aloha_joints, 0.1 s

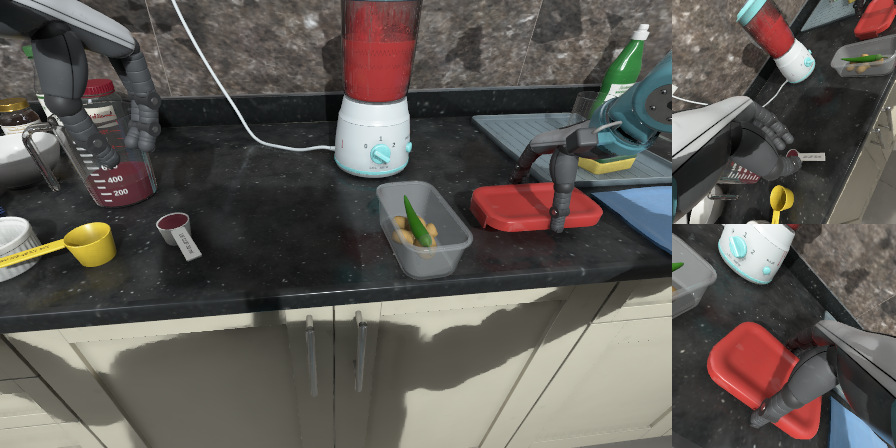R joints 126 63 -99 98 -103 66 -141, 624 -349 948, 3 0 -100, 100 0 3, 94, tips 16 -9 124, 21 101 126, 4 100 125. L joints 147 44 -96 102 102 -75 36, 540 150 1094, 0 0 -100, -91 43 0, 21, tips 15 -29 124, 21 -65 126, 4 -65 125. Torso joints 154. Camera 226 -9 1220, 80 -9 -59, -11 -99 0
[2.557, 0.762, -1.676, 1.779, 1.779, -1.304, 0.630, 0.22, 0.015, -0.029, 0.124, 0.021, -0.065, 0.126, 0.004, -0.065, 0.125, 2.199, 1.108, -1.730, 1.717, -1.803, 1.153, -2.467, 0.98, 0.016, -0.009, 0.124, 0.021, 0.101, 0.126, 0.004, 0.100, 0.125, 0.154]

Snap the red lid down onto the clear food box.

[2.557, 0.762, -1.676, 1.779, 1.778, -1.304, 0.630, 0.22, 0.015, -0.028, 0.124, 0.021, -0.065, 0.126, 0.004, -0.066, 0.125, 2.202, 1.106, -1.728, 1.714, -1.800, 1.158, -2.470, 0.83, 0.016, 0.018, 0.127, 0.021, 0.084, 0.129, 0.004, 0.090, 0.126, 0.154]
